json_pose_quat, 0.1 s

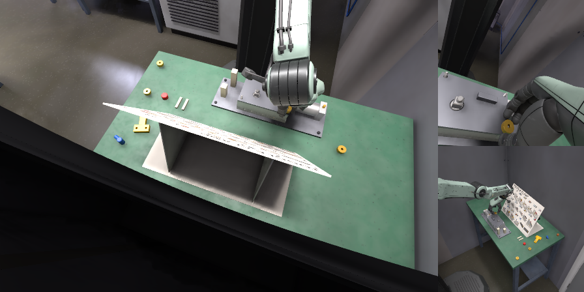R 590 205 898, -2 1 -100, -91 41 3, 26, tips 20 33 148, 31 79 150, 9 79 149, -13 48 80. Base. Camera 978 136 1405, -37 -14 -92, -33 94 -1
{"arm": {"position": [0.590, 0.205, 0.898], "rotation": [0.006, 0.542, -0.840, -0.012], "gripper": 0.026, "thumb": [0.020, 0.033, 0.148], "index": [0.031, 0.079, 0.150], "middle": [0.009, 0.079, 0.149], "ring": [-0.013, 0.048, 0.080]}, "base": [0.000, 0.000, 0.000]}

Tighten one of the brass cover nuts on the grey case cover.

{"arm": {"position": [0.589, 0.205, 0.899], "gripper": 0.024, "thumb": [0.020, 0.035, 0.148], "index": [0.031, 0.076, 0.150], "middle": [0.009, 0.077, 0.149]}}
